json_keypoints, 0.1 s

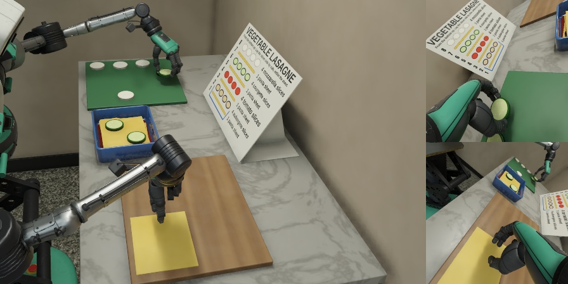R 463 -338 67, -2 -17 -99, 8 98 -17, 27, tips 15 25 125, 24 68 125, 6 68 125, -10 41 66, -21 39 60. L 638 372 65, 0 0 -100, -71 70 0, 48, tips 15 -15 124, 24 -77 125, 6 -78 125, -10 -41 61, -21 -40 55. Base. Camera 317 -1045 771, 28 77 -57, 95 -30 6
{"right": {"points": [464.6, -317.4, 185.7, 460.8, -361.1, 71.5, 464.7, -314.5, 63.4], "thumb": [15.1, 25.5, 124.6], "index": [23.6, 67.9, 125.4], "middle": [6.3, 68.0, 125.4], "ring": [-9.9, 40.7, 65.7], "little": [-21.3, 39.4, 59.7]}, "left": {"points": [637.8, 372.2, 184.7, 613.4, 395.8, 64.7, 661.8, 348.1, 64.7], "thumb": [15.2, -14.8, 124.1], "index": [23.8, -77.3, 125.1], "middle": [6.1, -78.3, 125.0], "ring": [-9.6, -40.8, 60.7], "little": [-21.3, -40.3, 54.8]}, "base": [0.0, 0.0, 0.000]}

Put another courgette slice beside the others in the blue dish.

{"right": {"points": [464.5, -317.5, 185.7, 460.7, -361.0, 71.5, 464.5, -314.8, 63.5], "thumb": [15.3, 25.6, 124.7], "index": [24.1, 67.7, 125.4], "middle": [6.0, 67.7, 125.4], "ring": [-9.9, 40.7, 65.5], "little": [-21.1, 39.4, 59.3]}, "left": {"points": [629.8, 356.7, 220.2, 610.9, 375.4, 100.2, 648.4, 337.7, 100.3], "thumb": [15.8, -19.4, 124.2], "index": [23.9, -75.5, 124.8], "middle": [6.1, -75.8, 124.5], "ring": [-9.8, -40.1, 61.2], "little": [-20.9, -40.3, 54.7]}, "base": [0.1, 0.0, 0.000]}
